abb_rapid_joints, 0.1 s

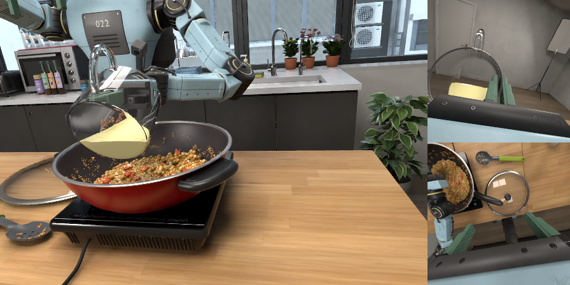R joints 106 3 -71 74 -78 113 -104, 421 27 433, 0 0 -100, 0 -100 0, 110. L joints 34 39 -39 95 -31 -30 80, 653 264 260, 99 -8 7, -8 -100 4, 7. Torso joints 421. Camera 1081 549 349, -92 -20 -34, -19 98 -8
T_ROB_R: MoveAbsJ [106.4,3.4,-71.1,74.5,-78.5,113.0,-103.9], vmax, fine, tool0;
T_ROB_R: g_MoveTo 110.0;
T_ROB_L: MoveAbsJ [34.3,38.8,-39.4,95.3,-31.5,-29.6,80.1], vmax, fine, tool0;
T_ROB_L: g_MoveTo 7.0;
Set_torso [420.6];

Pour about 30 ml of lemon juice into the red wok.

T_ROB_R: MoveAbsJ [106.4,3.5,-71.1,74.6,-78.4,113.0,-103.8], vmax, fine, tool0;
T_ROB_L: MoveAbsJ [33.0,37.8,-37.7,95.0,-34.6,-28.5,81.4], vmax, fine, tool0;
T_ROB_L: g_MoveTo 0.0;
